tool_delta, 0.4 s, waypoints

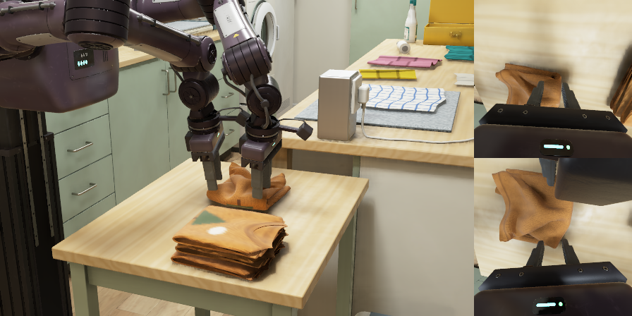R -54 443 1217, 13 98 14, -19 16 -97, 36. L 46 442 1165, -1 98 19, -40 17 -90, 36. Base. Camera 494, 0 31 95, 100 1 0

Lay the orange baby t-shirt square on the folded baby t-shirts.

R506506505500502496510 L499504505500495490500 B500500500
